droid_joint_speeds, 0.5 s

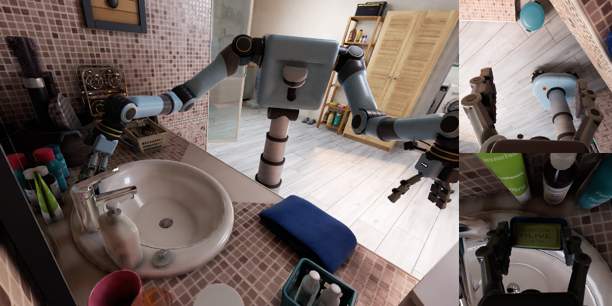R joints 32 45 64 23 -71 36, 561 -689 68, 38 -39 -84, -79 -61 -7, 72. L joints 53 0 63 0 -115 0, 614 241 105, -1 0 -100, 0 -100 0, 104. Torso joints 450. Camera 1065 -303 458, -88 4 -47, 0 100 9

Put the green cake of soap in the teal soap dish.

[0.01, -0.04, -0.09, -0.03, 0.09, -0.02, 0.44, 0.00, 0.00, 0.00, 0.00, 0.00, 0.00, 0.00, 0.000]
